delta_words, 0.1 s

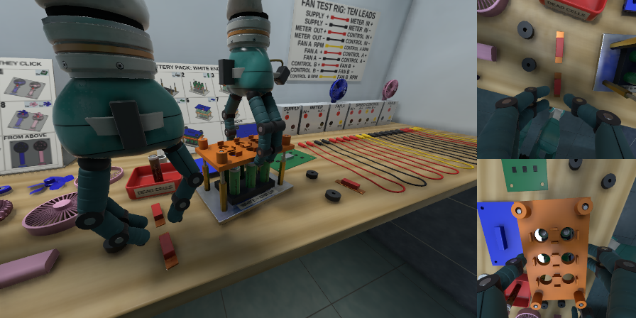R 14 101 273, 0 100 0, 56 0 -83, 86, tips 0 -52 146, 12 50 146, -12 50 146. L -95 142 140, 0 100 0, 83 0 55, 20, tips 0 19 145, 12 -18 147, -12 -18 146. Head -6 25. Camera 201, 0 42 91, 100 0 0

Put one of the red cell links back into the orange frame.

R left 1 down 5 close 15t500532497i500476498m500476498 L close 1t500500500i500500500m500500500
